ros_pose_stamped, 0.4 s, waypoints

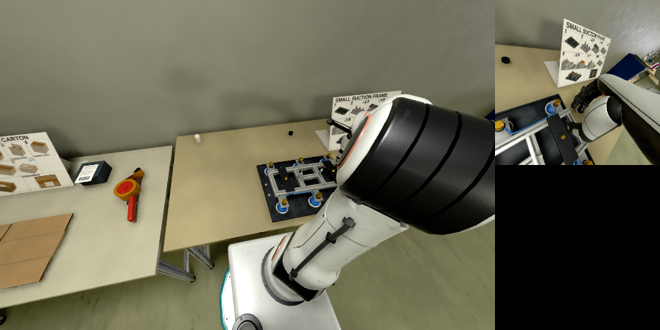R 443 -384 163, 4 2 -100, 57 -82 1, 33, tips 21 39 177, 34 94 178, 9 93 178, -14 57 93, -30 56 85. Base. Camera 15 141 726, 62 -12 -78, -19 -98 0
pose: {position: {x: 0.4434, y: -0.3841, z: 0.1627}, orientation: {x: -0.953, y: -0.301, z: -0.021, w: 0.004}}
gripper: {position: 0.0330}
thumb: {thumb_x: 0.0208, thumb_y: 0.0392, thumb_z: 0.1769}
index: {index_x: 0.0341, index_y: 0.0937, index_z: 0.1782}
middle: {middle_x: 0.0086, middle_y: 0.0934, middle_z: 0.1777}
ring: {ring_x: -0.0141, ring_y: 0.0573, ring_z: 0.0932}
little: {little_x: -0.0305, little_y: 0.0558, little_z: 0.0846}
base: {forward: 0.0000, left: 0.0000, turn_left: 0.000}

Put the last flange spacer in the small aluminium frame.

pose: {position: {x: 0.4620, y: -0.4997, z: 0.0802}, orientation: {x: -0.882, y: -0.471, z: -0.002, w: 0.000}}
gripper: {position: 0.0327}
thumb: {thumb_x: 0.0211, thumb_y: 0.0399, thumb_z: 0.1765}
index: {index_x: 0.0341, index_y: 0.0930, index_z: 0.1781}
middle: {middle_x: 0.0086, middle_y: 0.0935, middle_z: 0.1776}
ring: {ring_x: -0.0142, ring_y: 0.0571, ring_z: 0.0929}
little: {little_x: -0.0301, little_y: 0.0558, little_z: 0.0846}
base: {forward: 0.0000, left: -0.0001, turn_left: 0.000}
